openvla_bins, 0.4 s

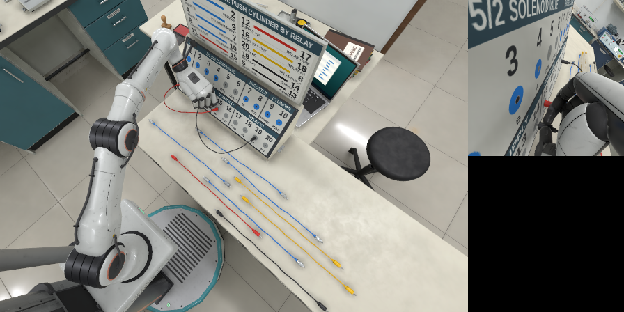R -130 -236 975, 2 44 90, 76 58 -30, 0, tips 24 53 154, 26 79 157, 9 65 89, -14 61 79, -31 60 72. Base. Camera 892, -5 -35 -93

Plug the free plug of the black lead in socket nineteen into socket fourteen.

130 127 131 128 128 128 1 128 128 128 128 128 128 128 128 128 128 128 128 128 128 128 128 128 128
